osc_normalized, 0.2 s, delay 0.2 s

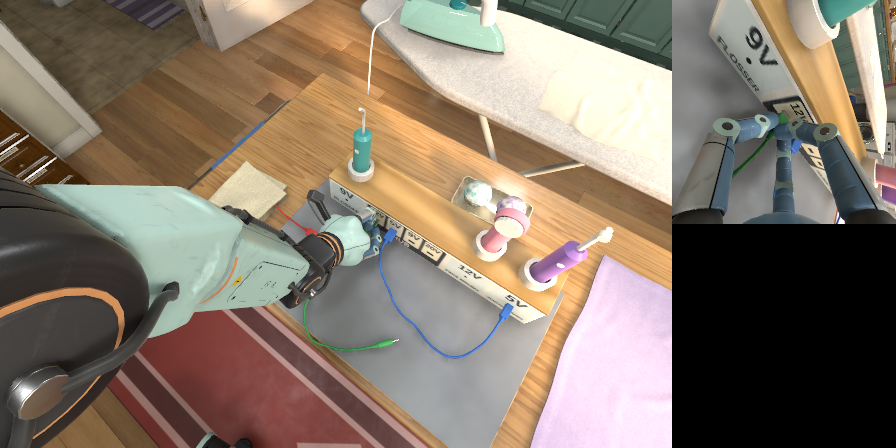R 661 -31 67, 77 -13 -62, 17 -90 40, 7, tips 0 -16 145, -3 -2 136, -13 7 146. Base. Camera 379 -141 661, 37 25 -89, 51 -86 -3

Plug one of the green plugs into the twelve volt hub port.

[0.006, 0.000, -0.003, 0.006, -0.008, -0.001, 1.00, 0.000, 0.000, 0.000, 0.000, 0.000, 0.000, 0.000, 0.000, 0.000, 0.000, 0.000, 0.000]
